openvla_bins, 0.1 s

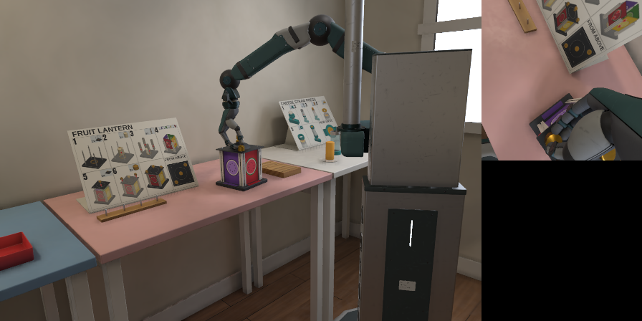R -8 -61 1343, 56 82 -10, -67 52 53, 13, tips 16 33 124, 21 60 125, 4 64 125. Base. Camera 437, -4 -97 -24

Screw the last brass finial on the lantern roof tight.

128 127 128 128 125 128 26 128 126 129 128 129 129 128 130 129 128 128 128
